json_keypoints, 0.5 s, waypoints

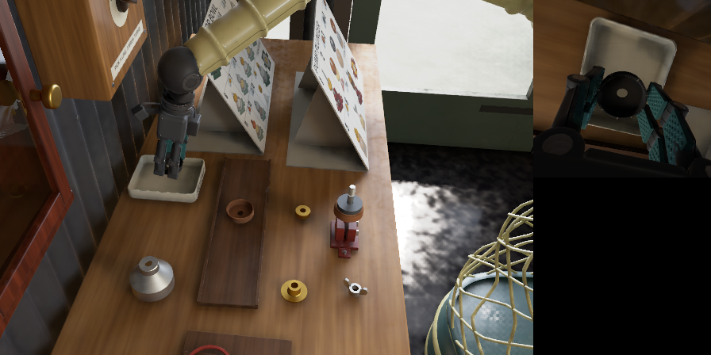R 1010 -51 848, 20 -1 -98, -11 -99 -1, 54. Base. Camera 801 801 1585, 0 -74 -68, -100 -1 1
{"arm": {"points": [985.6, -48.9, 965.6, 1013.8, -13.8, 848.3, 1005.8, -87.3, 847.8]}, "base": [0.0, 0.0, 0.000]}

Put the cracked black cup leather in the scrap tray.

{"arm": {"points": [990.8, -50.6, 927.3, 1020.9, -8.5, 810.4, 1010.8, -96.0, 809.5]}, "base": [0.3, 0.0, 0.000]}
